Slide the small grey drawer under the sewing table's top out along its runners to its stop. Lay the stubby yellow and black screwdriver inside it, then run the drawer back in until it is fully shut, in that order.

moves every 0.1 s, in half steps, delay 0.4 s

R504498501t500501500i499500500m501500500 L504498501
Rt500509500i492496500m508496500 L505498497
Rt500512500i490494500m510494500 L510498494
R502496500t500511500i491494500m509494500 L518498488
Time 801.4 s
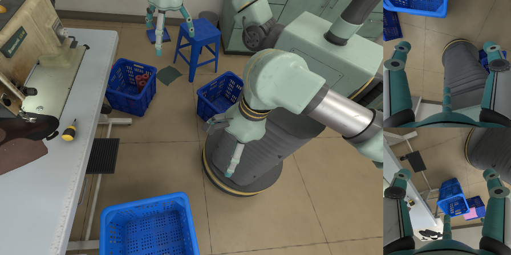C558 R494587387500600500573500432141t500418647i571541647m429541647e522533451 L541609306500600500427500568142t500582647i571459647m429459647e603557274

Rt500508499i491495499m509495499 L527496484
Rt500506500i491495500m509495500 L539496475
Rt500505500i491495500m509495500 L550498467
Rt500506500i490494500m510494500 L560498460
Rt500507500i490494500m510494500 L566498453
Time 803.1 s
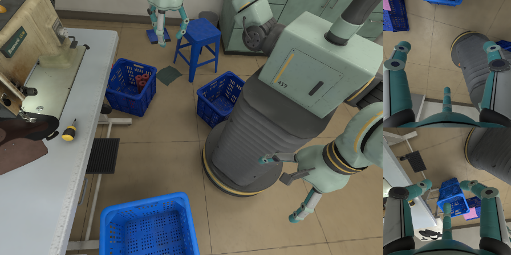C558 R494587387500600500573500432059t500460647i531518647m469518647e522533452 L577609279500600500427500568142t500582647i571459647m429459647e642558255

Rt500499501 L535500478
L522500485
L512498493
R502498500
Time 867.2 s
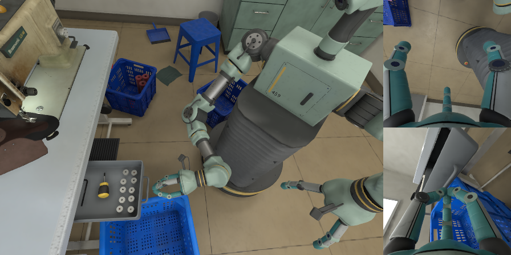C558 R488679293404520483520598503000t500493647i506504647m493504647e524668370 L594622267500600500427500568142t500582647i571459647m429459647e661573253

hold
R498498501
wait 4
R500498502
R496498501
R494498500
R491496502
R489496501m505497497
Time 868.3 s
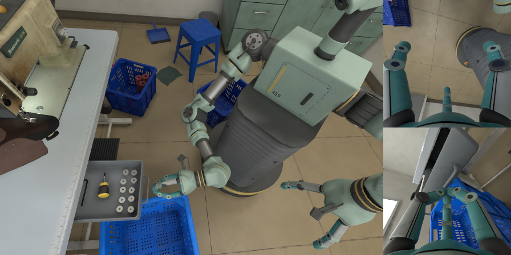C558 R488679293404520483520598503000t500493647i506504648m493504647e524668370 L594622267500600500427500568142t500582647i571459647m429459647e661573253

R487496503t500503498i494498497
R483496502
R481496501
R481496501t500504498
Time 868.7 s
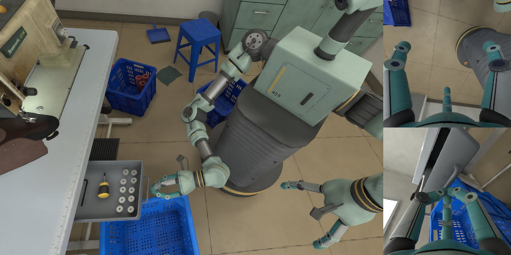C558 R487679293404520483520598503000t500493647i506504648m493504647e524667370 L594622267500600500427500568142t500582647i571459647m429459647e661573253

R479498503
R475498502i495497497
R473498501
R471496501
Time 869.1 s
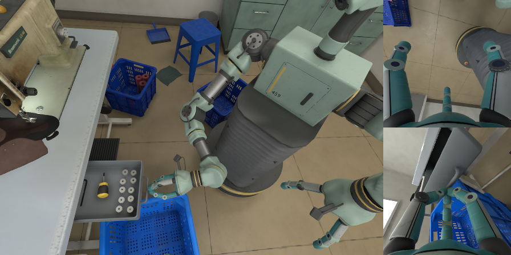C558 R484679293404520483520598503000t500493647i506505647m493504647e522666371 L594622267500600500427500568142t500582647i571459647m429459647e661573253

R468494502t500508495i489493493m510493493
R468494502t500518489i478486483m522487483
R468494502t500526482i468480470m532481471
R467494500t500524484i469481472m530482473
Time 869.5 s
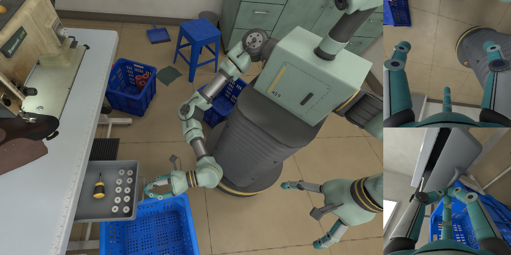C558 R480679292404520483520598503000t500493647i506505647m493504647e520665371 L594622267500600500427500568142t500582647i571459647m429459647e661573253

R467496500t500519488i474483478m526484479
R465496501t500516491i478485483m522487484
R462496503t500516490i477484482m523486483
R460496502t500518489i476483481m524485482
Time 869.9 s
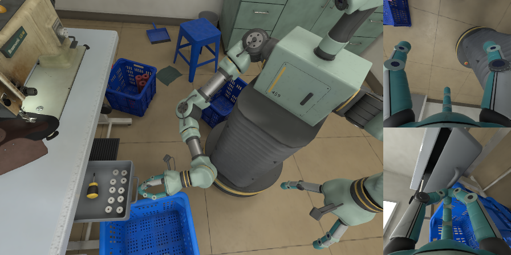C558 R474679292404520483520598503000t500496645i504506647m494504646e518662372 L594622267500600500427500568142t500582647i571459647m429459647e661573253

R460496502t500519488i475482480m525485480
R463496501t500520488i474482479m526484479
R461496500t500520487i473482477m527484478
R461496500t500521486i473481476m528483477
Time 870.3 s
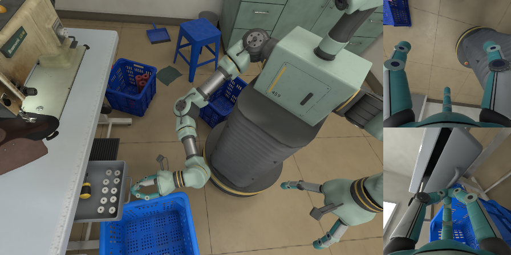C558 R468679292404520483520598503000t500496646i504506647m494504647e515659372 L594622267500600500427500568142t500582647i571459647m429459647e661573253

R460496502t500515490i479485483m521487484
R461496500t500509495i487489490m514492491
R460496502t500502498i496494496m505497497
R460496502t500502499i497494497m504497498
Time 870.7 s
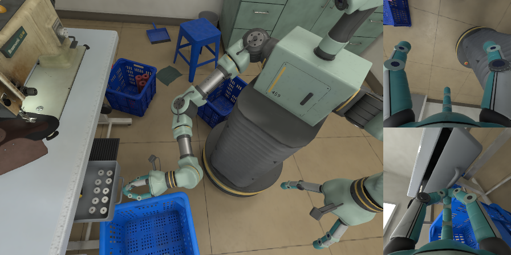C558 R460679292404520483520598503000t500496646i504506647m494504647e513656372 L594622268500600500427500568142t500582647i571459647m429459647e661573253

R460496502m505497497
R461496500t500503498m505497497
R463496501
R465496501
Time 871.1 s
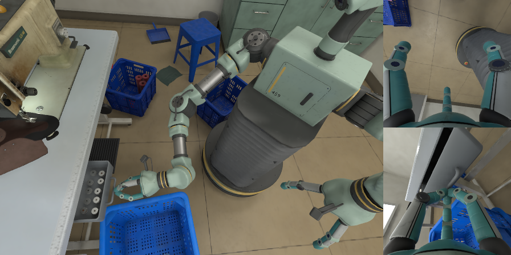C558 R453679292404520483520598503000t500494646i505506647m493505647e511653371 L594622267500600500427500568142t500582647i571459647m429459647e661573253

R467496502e495478486
R467496502
R469496500
R469496500
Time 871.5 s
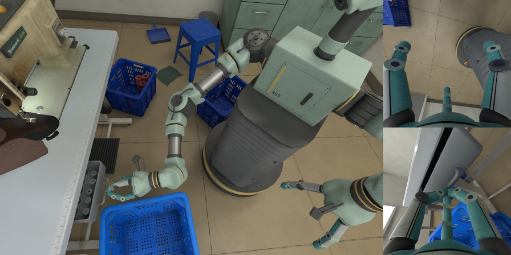C558 R446679291404520483520598503000t500494646i505506647m493504647e510651370 L594622267500600500427500568142t500582647i571459647m429459647e661573253

R471496501
R472496503
R474496504
R476496504
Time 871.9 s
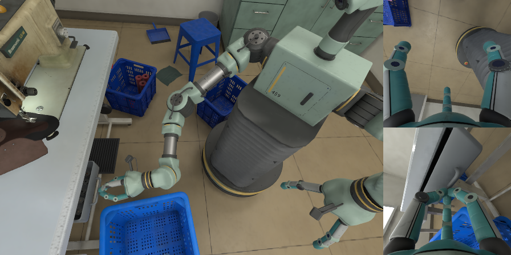C558 R440679291404520483520598503000t500494646i505506647m493504647e509647369 L594622267500600500427500568142t500582647i571459647m429459647e661573253

R477496502
R479496503
R483496502
R487494503
